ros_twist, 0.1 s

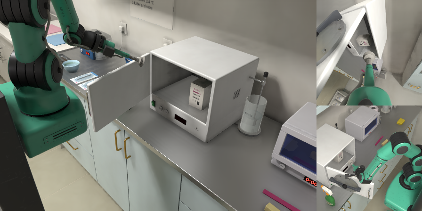R 485 84 362, 77 -43 -46, 40 -22 89, 40. Camera -142 -664 804, 58 60 -55, 73 -68 2

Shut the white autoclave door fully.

twist: {linear: {x: -0.166, y: 0.166, z: 0.046}, angular: {x: 0.05, y: 0.04, z: -0.65}}
gripper: {position: 0.040}
